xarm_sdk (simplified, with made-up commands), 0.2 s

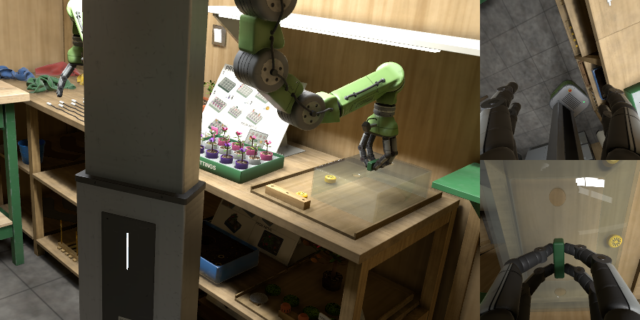R 417 -481 964, 0 1 -100, 45 89 0, 10, tips 19 -14 146, 18 11 146, -18 11 146, -18 -14 146. L 333 460 1059, 0 0 -100, 64 -77 0, 126, tips 18 74 147, 18 -74 147, -18 -74 147, -18 74 147. Base. Camera -1144 -560 1473, 90 29 -33, 33 -94 8
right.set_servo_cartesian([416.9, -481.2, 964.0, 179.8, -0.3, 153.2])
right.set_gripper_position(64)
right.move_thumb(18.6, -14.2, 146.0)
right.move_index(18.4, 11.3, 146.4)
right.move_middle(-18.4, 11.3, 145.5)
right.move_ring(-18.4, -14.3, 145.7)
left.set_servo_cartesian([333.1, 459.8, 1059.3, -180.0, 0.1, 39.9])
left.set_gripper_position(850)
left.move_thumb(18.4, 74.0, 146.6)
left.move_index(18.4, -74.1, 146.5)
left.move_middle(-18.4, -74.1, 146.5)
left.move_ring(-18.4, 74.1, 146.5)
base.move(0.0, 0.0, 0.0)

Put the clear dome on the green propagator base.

right.set_servo_cartesian([411.8, -476.6, 981.1, 179.8, -0.3, 153.3])
right.set_gripper_position(0)
right.move_thumb(18.6, 8.7, 134.4)
right.move_index(18.4, -22.2, 125.8)
right.move_middle(-18.4, -20.1, 126.9)
right.move_ring(-18.4, 17.6, 127.8)
left.set_servo_cartesian([332.8, 460.1, 1059.3, -180.0, 0.1, 39.9])
base.move(0.1, -0.2, 0.0)
